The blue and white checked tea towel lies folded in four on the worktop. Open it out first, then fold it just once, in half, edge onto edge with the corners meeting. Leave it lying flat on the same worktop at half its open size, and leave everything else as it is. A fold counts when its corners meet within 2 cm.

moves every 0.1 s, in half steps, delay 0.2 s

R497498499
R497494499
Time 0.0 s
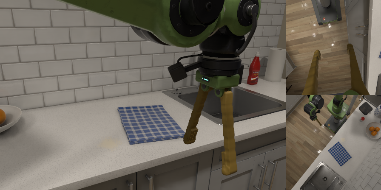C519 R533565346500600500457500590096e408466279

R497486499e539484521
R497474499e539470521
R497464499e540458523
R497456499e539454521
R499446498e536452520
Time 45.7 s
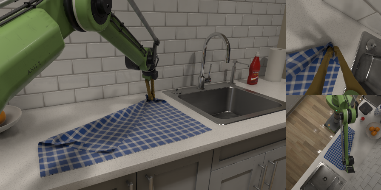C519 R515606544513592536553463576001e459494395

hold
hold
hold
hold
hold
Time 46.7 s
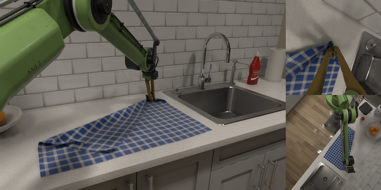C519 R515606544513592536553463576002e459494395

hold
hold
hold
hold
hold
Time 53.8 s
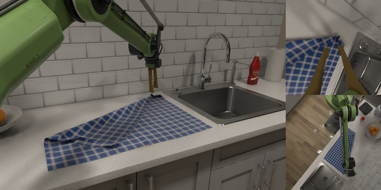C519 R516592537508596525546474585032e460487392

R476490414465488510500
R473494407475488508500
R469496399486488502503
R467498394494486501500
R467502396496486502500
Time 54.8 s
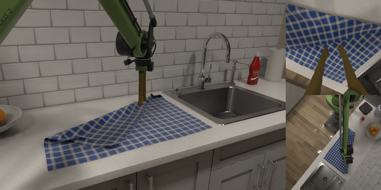C519 R500592483501600501525498597035e453455370

R466504397496486502500
R466506397498486501500
R466506392498484501500
R464504393497484499500
R465504395497486499503
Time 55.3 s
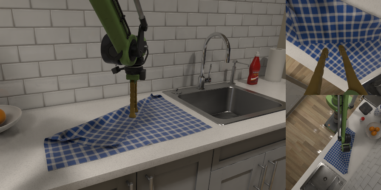C519 R492594455500600501511499599038e449441355

R467504398498488501500
R471504407498488501503
R477504429498490501500
R484502452498494501500
R491500476
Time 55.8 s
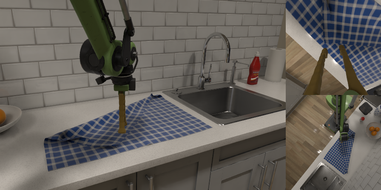C519 R484595430500600502500498600041e444433342

hold
hold
hold
R494506501497506499500
R488514503497512499503
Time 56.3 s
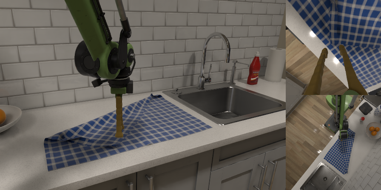C519 R483595427500600501499499600041e444432341

R481522507500520500500
R478528506500528500504
R479530508500526500500
R484530508500520500500
R490530503
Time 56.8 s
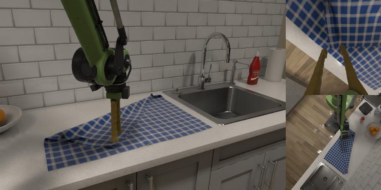C519 R479602429500600500517500598045e444435347

R496530500
R497518499
hold
hold
hold
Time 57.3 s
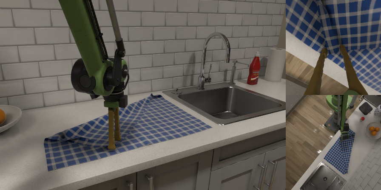C519 R478608429500600500522500598045e446439352

R497498499500502500489
R496498500500502500477
R498498501
R500498500499500498471
hold
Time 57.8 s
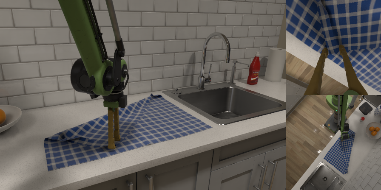C519 R477608429500600500523500597033e446439352

R496498500500498500476
R497498499
R499496498500500500500
hold
R496498500
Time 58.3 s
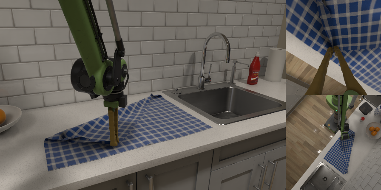C519 R478608429500600500522500598002e445438352

R497500499
hold
R500498500
hold
hold
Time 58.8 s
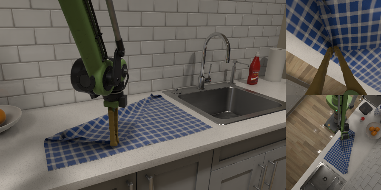C519 R478608429500600500522500598002e445439352

hold
hold
hold
hold
hold
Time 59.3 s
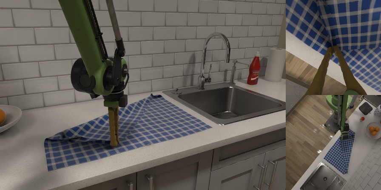C519 R478608429500600500522500598002e445439352

hold
hold
hold
R496486500
R493472503
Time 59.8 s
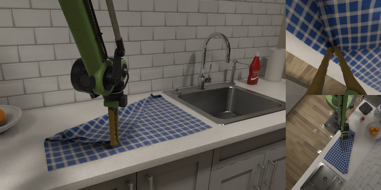C519 R478608429500600500522500598002e445439352

R489458505
R488450508
R490454507
R491466504
R495482503
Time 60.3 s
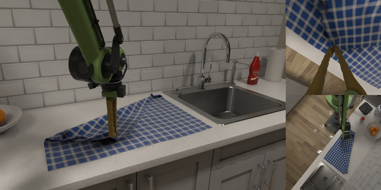C519 R476597431500600500522500598002e442434345

hold
hold
hold
hold
hold
